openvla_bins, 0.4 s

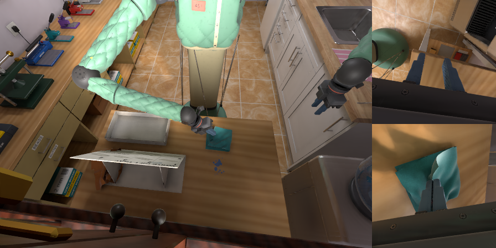R 150 50 943, 70 44 56, 70 -30 -65, 1. L 583 -69 761, 5 52 85, -8 85 -52, 33. Base. Camera 868, -5 -53 -85

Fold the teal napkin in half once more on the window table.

114 129 132 128 128 128 0 128 128 128 128 128 128 76 128 128 128
